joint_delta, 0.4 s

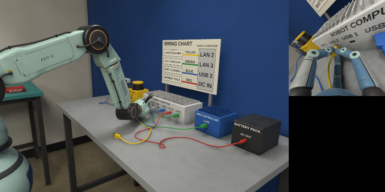R joints -7 57 96 155 62 -16, 696 180 41, 86 48 -16, 6 -42 -91, 5, tips 0 -15 146, 3 2 144, -10 8 146. Torso joints 280. Base. Camera 18 -729 381, 56 79 -24, 82 -58 0

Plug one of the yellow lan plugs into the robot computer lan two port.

R500504489499492504495t500513494i489494493m515489491 B500500500
